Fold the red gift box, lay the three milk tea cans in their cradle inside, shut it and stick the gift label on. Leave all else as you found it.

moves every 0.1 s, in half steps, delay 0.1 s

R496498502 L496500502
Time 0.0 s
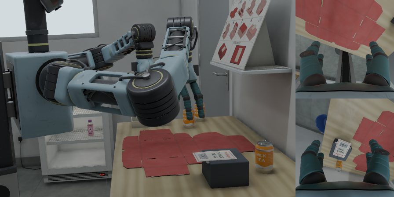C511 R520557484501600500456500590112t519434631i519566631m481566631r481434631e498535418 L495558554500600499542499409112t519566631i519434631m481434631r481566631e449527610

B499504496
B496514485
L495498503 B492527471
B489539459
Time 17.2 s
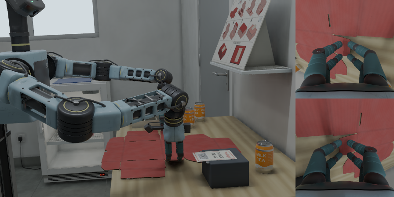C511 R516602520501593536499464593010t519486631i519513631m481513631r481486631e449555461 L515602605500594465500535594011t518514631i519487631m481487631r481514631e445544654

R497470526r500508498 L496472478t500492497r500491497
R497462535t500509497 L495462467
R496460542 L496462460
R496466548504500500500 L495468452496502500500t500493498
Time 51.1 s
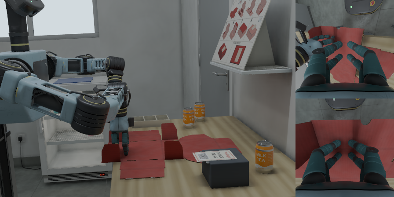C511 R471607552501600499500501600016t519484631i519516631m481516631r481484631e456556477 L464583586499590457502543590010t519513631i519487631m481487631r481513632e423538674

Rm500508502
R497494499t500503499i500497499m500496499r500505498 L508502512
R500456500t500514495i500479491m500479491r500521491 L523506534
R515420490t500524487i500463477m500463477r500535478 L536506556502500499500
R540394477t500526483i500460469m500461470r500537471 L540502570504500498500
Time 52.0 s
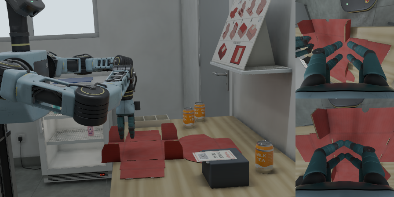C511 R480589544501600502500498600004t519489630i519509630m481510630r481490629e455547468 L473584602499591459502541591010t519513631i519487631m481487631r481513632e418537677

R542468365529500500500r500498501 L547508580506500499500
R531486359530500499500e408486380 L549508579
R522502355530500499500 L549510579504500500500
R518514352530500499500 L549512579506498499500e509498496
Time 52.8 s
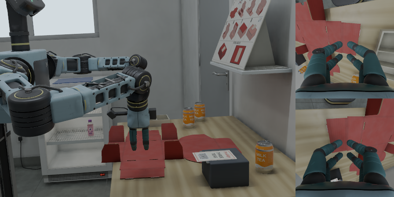C511 R490586500502594535500465594009t519487631i519513631m481513631r481487631e426542436 L489587627499593462501538593010t519513631i519487631m481487631r481513632e418537676

hold
L502500504
hold
hold
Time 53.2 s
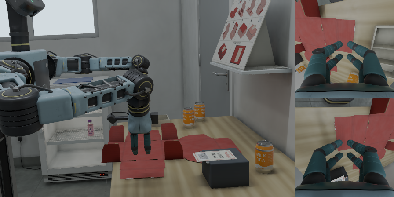C511 R490587496502593537500463593009t519487631i519513631m481513631r481487631e424542435 L490587629499593463501537593010t519513631i519487631m481487631r481513632e419537676

hold
hold
L498500501
R496500500 L496500502
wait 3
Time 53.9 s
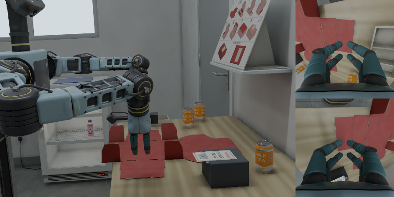C511 R490587496502593537500463593009t519487631i519513631m481513631r481487631e424542435 L490587629499593464501536593010t519513631i519487631m481487631r481513632e419537676

hold
R494538483 L498540496508500498500
R490574469500502500500 L496578491515500499500
R490596465 L496598486521500499500
R493592470 L496592486521500499500
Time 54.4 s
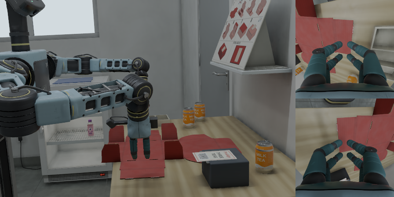C511 R489594493502593537500463593009t519487631i519513631m481513631r481487631e422543434 L490595629499595468501532595010t519513631i519487631m481487631r481513632e420539675

R494574483 L498574490517500499500
R495554494 L497556495508500498500
R496532500 L497534495499500498500
R497514504 L497516493493500499500
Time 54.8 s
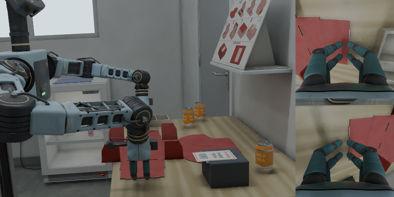C511 R489606491502593538501462593009t519487631i519513631m481513631r481487631e421546434 L490607627499597476502524597010t519513631i519487631m481487631r481513632e422542674

R499502507 L497504488487500500500r500500499
R500498509 L496504482480500500500
R499498512 L499502479480500500500r500501500
R499500512 L500502476483500501500
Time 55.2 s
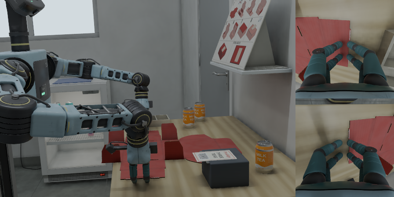C511 R489607492502593537501463593009t519487631i519513631m481513631r481487631e421546435 L490608625499595469502531595009t519512631i519487631m481487631r481512630e422543674

R498500514 L499502474489500501500
R500500513 L497504475t500502501
R499498512 L497504479
R498500510
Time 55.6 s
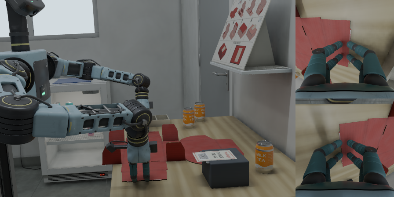C511 R489607494502593537501463593010t519486631i519513631m481513631r481487631e422547435 L490608622499593464501536593010t519513631i519487631m481487631r481514631e422544674

L498506486r500499501
Rt499503500
Lt500498500
Rt500505499 Lr500496500
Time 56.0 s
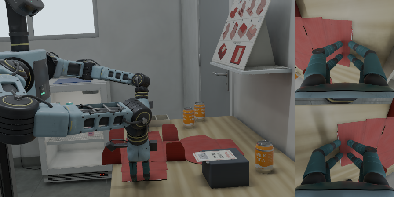C511 R489607494502593536500464593012t518484632i519513631m481513631r481487631e422547435 L490607621500594465501535594012t519516632i519487631m481487631r481516632e422544673

R501504506t500505499 Lt500497499
Rt500506499 Lt500496499r500495499
R501500506 L497506488
R499496507t500507498 L498502487r500494499
R500490509 L498496486t500496499r500493499
R500486509t500508497 L498490486
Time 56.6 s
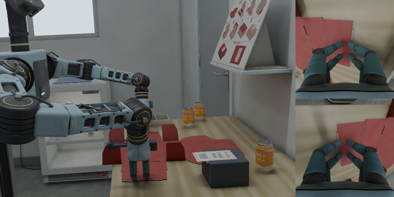C511 R489606494502593536500464593014t518483632i519513631m481513631r481487631e422547435 L490607621500594465501535594012t519515632i519487631m481487631r481516632e423544673

R498478510t500510497 L496482486
R497472512t500512496 L496472486t500494498r500491498
R495474513t500514496 L496472486t500492498r500490497
R497484512t500515495 L497480488t500491497r500489496
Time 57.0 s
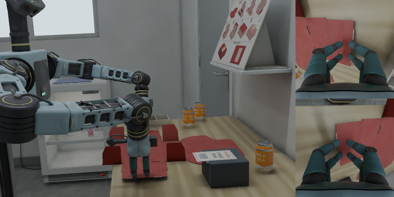C511 R489603495502593536500464593015t518481633i519513631m481513631r481487631e422546435 L490604620499594465501535594013t519517632i519487631m481487631r481518633e422543674

Rt500516495 Lr500488496
Rt500517494 Lt500490497r500487496
Rt500518494 Lt500490497r500487496
Rt500519493 Lr500486495
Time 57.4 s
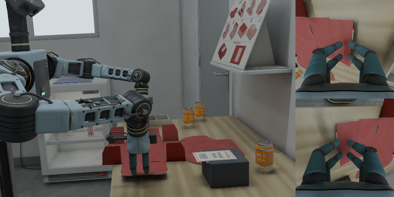C511 R489601495502593536500464593014t518482632i519513631m481513631r481487631e423546435 L490603620499594465501535594012t519515632i519487631m481487631r481516632e422542674

R499500512t500519493 L497500488t500490496
R500488518t500520493 L497488484t500490496r500486495
R499476525t500520493 L497476475t500490496
R498468532t500520492 L497468466r500486494
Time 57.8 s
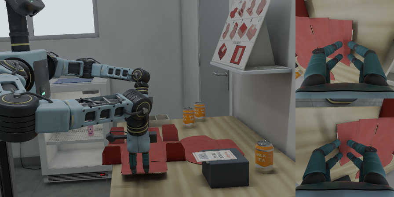C511 R489599495501594535500465594013t519484632i519513631m481513631r481487631e423545435 L490601619500594465501535594011t519514631i519487631m481487631r481515632e423542674

R499468540t500521492 L496466460t500490496r500486494
R498472547506502499500 L496472453494502501500t500490497
R498478552509502500500 L496478449492502502500r500487495e514492493
R500488551509502500500t500507498 L497486448490502502500r500490497
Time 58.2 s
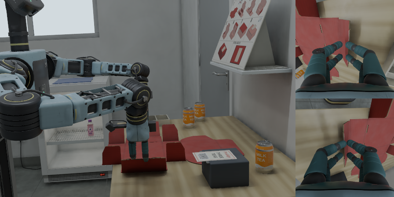C511 R489593501501593537500463593000t519503624i519514631m481513631r481487631e426545436 L490594614500593464502536593001t518504627i519487631m481487631r481506627e425540673

R501490544509502500500t500498502e515504508 L496490449490500502500t500501502r500496500
R501490539510500498500t500494504 L495494452491500500500t500506504r500501502
R500492533508500498500t500491504 L495496462493500499500t500509504r500504503
R498494505502500499500t500488505 L497498493497500499500t501511505r500507504
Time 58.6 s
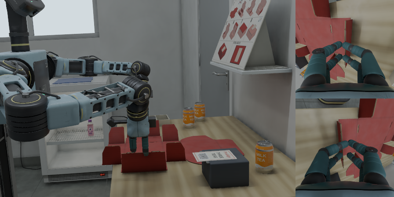C511 R489591508502591541500459591000t519500627i519514631m481513631r481485631e428546438 L490592606499592460502540592000t518502627i519487631m481487631r481502627e427540672

R496498473496500500500t500487505 L497502526503500501500t501513505r500508504
R496506449493500499500t500486505r500504499 L496512553506500499500t501513505r500509504
R495516438493500499500t500487504r500507498 L495522564509500500500t500513504r500509503
R496526436t500490503r500509498 L495530564t500512504r500508502
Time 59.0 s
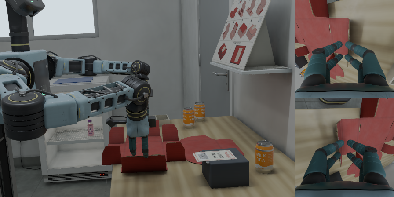C511 R489592502502592539500461592009t519488631i519513631m481513631r481482632e425545436 L490593613499593462501538593011t519514631i519487631m481487631r481510631e424539673

R499530436t500494501 L499532563r500504500
R498530444r500509498 L501528557t500498499r500501499
R497526453498500501500t500501499r500503499 L500526551t500494498
R497518470t500504499r500499500 L499518531r500499500
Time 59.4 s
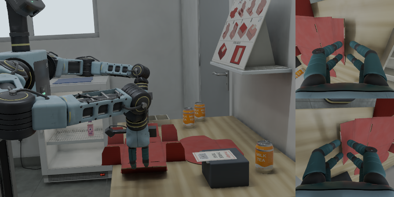C511 R489597492502592538500462592015t519483632i519513631m481513631r481490631e421544434 L490598622499593464501536593013t519516632i519487631m481487631r481514631e421540675

Rt500504499
Rr500498500 L498502505
Lt500499500
Rt500501500r500499500
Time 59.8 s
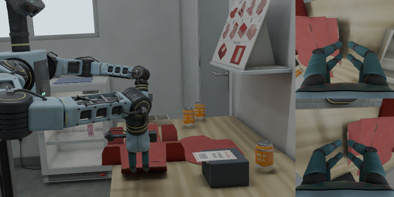C511 R489598490502593537501463593011t519486631i519513631m481513631r481487631e420543433 L490599625499593464501536593010t519513631i519487631m481487631r481513631e420540675

hold
R501484506497500499500t500488500i500512500m500513500r500487500 Lt500510500i500490500m500490500r500510500
R504454518493500499500t500476500i500524500m500525500r500475500
R513442547480498500500t500476500i500525500m500525500r500475500
R523452586461498501500e603514559
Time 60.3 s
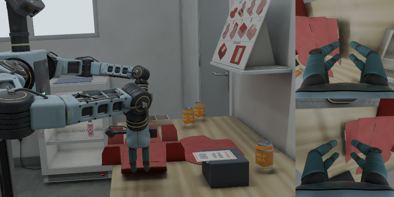C511 R489594492502594535501465594041t519470631i519528632m481528632r481472631e421543434 L490599624499593464501536593026t519522631i519479631m481479631r481521631e420540675

R532470620447496501500e641518597
R537484638440498500500e654510628
R529496641451498499500
R517508643468498498500
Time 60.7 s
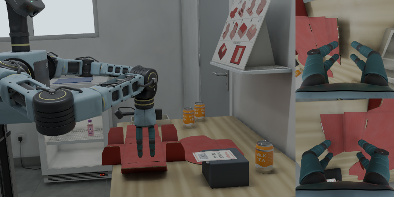C511 R495590513500600504499496600063t519460631i519540631m481540631r481460631e446546453 L490599625499593464501536593030t519523631i519477631m481477631r481523631e420540675

R506526639
R501544632
R498558612 L496502495497500499500
R496568586 L497508493491500500500
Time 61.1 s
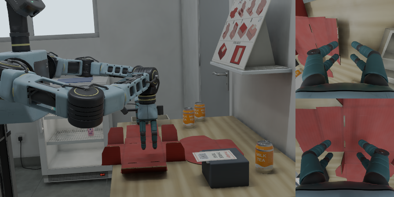C511 R496596535501600497498503600064t519460631i519540631m481540631r481460631e456549471 L490599625499593464501536593030t519523631i519477631m481477631r481523631e420540675

R495568555 L496514491487498500500
R496560529 L495514489485498501500
R496548511 L494514487485498501500
R497536499 L494514487484498499500
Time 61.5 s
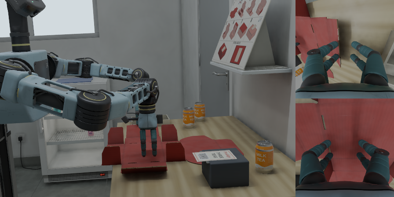C511 R496606543501600497498503600064t519460631i519540631m481540631r481460631e457554477 L489602623499590456501544590030t519523631i519477631m481477631r481523631e419542675

R498522496 L495512489487498500500
R498512496
hold
hold
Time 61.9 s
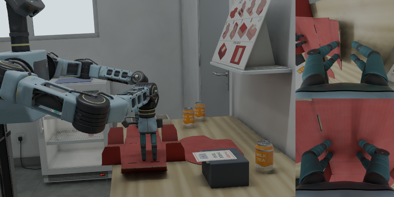C511 R496608543501600498498502600063t519460631i519540631m481540631r481460631e457554477 L489603622500587451500549587030t519523631i519477631m481477631r481523631e418543676

hold
L499500498
hold
L500500496
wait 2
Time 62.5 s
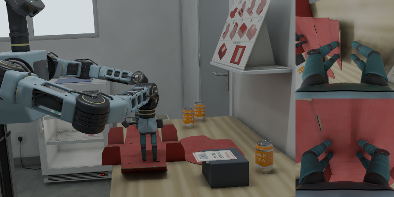C511 R496608543501600499498501600063t519460631i519540631m481540631r481460631e456555477 L489604622500587451500549587030t519523631i519477631m481477631r481523631e419543676

L499500498
Ri500501501
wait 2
L499506474
L497510453
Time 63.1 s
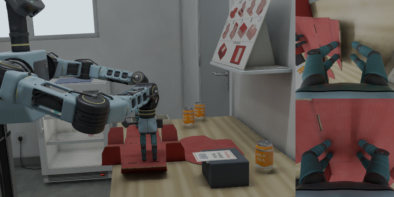C511 R496608543501600499498501600063t519460631i519540631m481540631r481460631e456555477 L489604621500587451500549587030t519523631i519477631m481477631r481523631e419543675

L497508437497500499500
L499498436496500500500
Rm500501501 L499478441
L499458447
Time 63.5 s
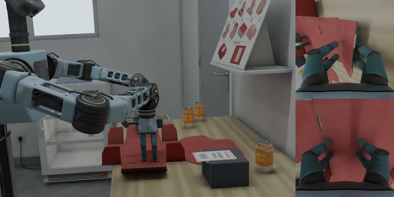C511 R496608543501600499498501600063t519460631i519540631m481540631r481460631e456555477 L489605612500587450500550587030t519523631i519477631m481477631r481523631e421544674

L497438448502500499500
L498428444
Rm500502500 L499422432503500501500
Ri500502500 L498426421
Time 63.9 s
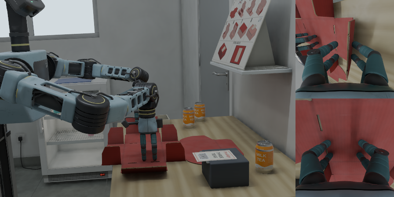C511 R496608543501600499498501600063t519460631i519540631m481540631r481460631e456555477 L489593602500587451500549587031t519524631i519477631m481477631r481524631e426542672

L501436409497500499500
L499450401493500499500t500498499r500498499e546490467
L498468399488500499500
L498486402487500500500r500498499
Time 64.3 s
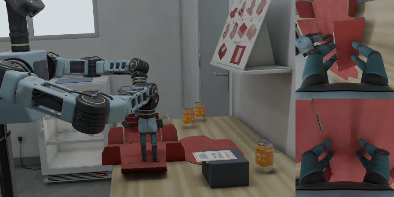C511 R496608543501600499498501600064t519460631i519540631m481540631r481460631e456555477 L489583587501586449500551586031t519523631i519475631m481476631r481524631e433540667

L496510407485500501500i500503499m500503499r500498500
Ri500502501 L495524416486500502500t500496499i500512497m500512497r500492498
L496530440t500491497i500522493m500522493r500484495
Lt500487496i500529490m500529490r500478492
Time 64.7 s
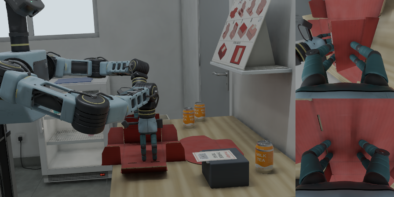C511 R496608542501600499498501600064t519460631i519541631m481541631r481460631e456555477 L489585572500583444500556583024t519519629i519478630m481479630r481519629e439542661

L499502516502500499500t500490497i500521492m500521492r500482493
L499482563513500498500t500499500i500503499m500503499r500494498
R497508499i500501501 L499476596521500499500t500504502i500494503m500494503r500500501
L500478611527500501500t500506503i500491504m500491504r500504502
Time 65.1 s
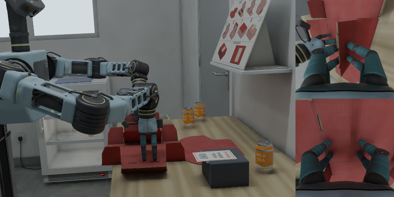C511 R496608542501600499498501600064t519460631i519541631m481541631r481460631e456555477 L489584577501584447500553584005t519512627i519491627m481491627r481511627e438542662

L501470599529500501500t500510503i500486504m500486504r500514504
Ri500501500 L501450577529500501500t500508502i500490502
Rm500500499 L501428553527500501500m500493501r500508502
L501416535520500500500
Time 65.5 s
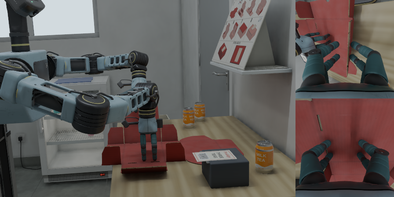C511 R496608543501600499498501600063t519460631i519540631m481541631r481460631e456555477 L489576593500592462499538592028t519523631i519478631m481478631r481523631e434535667

L500434520
Rm500499500
Ri500501501
L498496501
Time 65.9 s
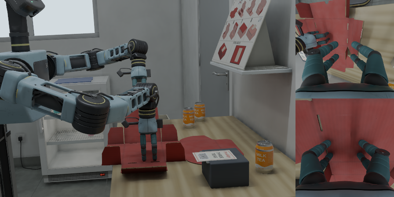C511 R496608542501600499498501600064t519460631i519540631m481540630r481460631e456555477 L489569596501594466500534594029t519523631i519477631m481477631r481523631e434532667

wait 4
L500498500
hold
hold
hold
R497470493t500506500i500494501m500494501r500506500 L506502480516500501500t500507500i500493500m500494500r500506500
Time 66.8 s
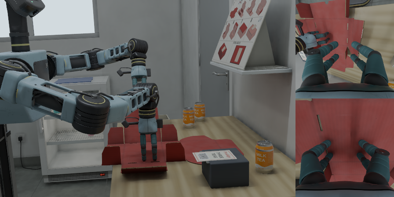C511 R496608543501600499498501600064t519460631i519540631m481540631r481460631e456555477 L489568596500594466500534594029t519523631i519477631m481477631r481523631e434532667

R494432483500500500500t500512500i500488500m500487500r500512500 L513504458533500500500t500517500i500483500m500483500r500517500
R493406461506500499500t500512500m500488500r500512500 L520506435547500500500
R487410435515500499500t500511500i500488500m500488500r500512500e481466427 L520508422552500497500i500489500e585462391
R483436404527500501500t500505499i500493499m500493499r500507499 L517518414546500498500e574468385
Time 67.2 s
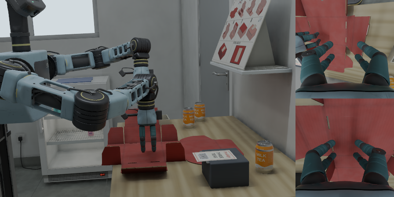C511 R496598539501600501498499600042t519472631i519530631m481529631r481471631e456552474 L492569590499599483500517599059t519538631i519463631m481463631r481537631e442530659

R481462381538500500500t500516495i500476493m500477493r500523493 L512528417534500497500
R477480363543500502500t500505498i500492498m500493498r500507498 L504540420521500497500
R477490354547500500500t500514496i500479493m500480493r500521493 L500552429510500498500
R479500353547500500500t500493503i500509503m500509503r500491503 L497568451
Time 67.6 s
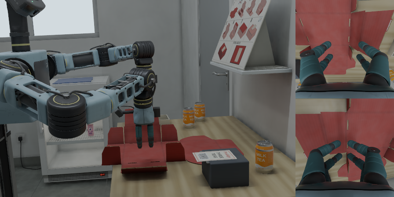C511 R492591517501597525498475597011t519485628i519512628m481512627r481487627e440549448 L494576575500600503500497600063t519540631i519460631m481460631r481540631e454526639

R482512356545500501500 L496578473
R488518373538500500500 L498578490
R493518397529500500500 L499566498
R495512434517500499500 L499544503
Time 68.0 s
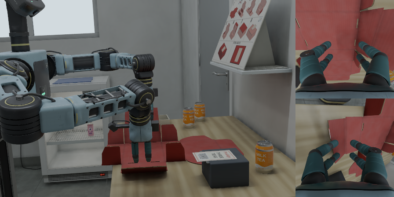C511 R490593496501588547498453588029t519477631i519522631m481522630r481478631e422545435 L494588572500600503500497600063t519540631i519460631m481460631r481540631e455532637

R498506468
hold
hold
hold
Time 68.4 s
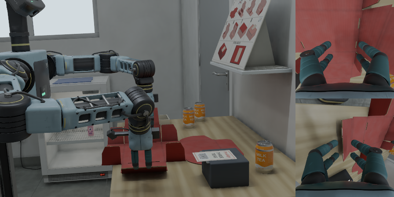C511 R491594491501587550498450587030t519477631i519523631m481523631r481477631e419545433 L494591572500600503500497600063t519540631i519460631m481460631r481540631e455533637

hold
hold
hold
L497498504
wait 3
R498518501 L499536503
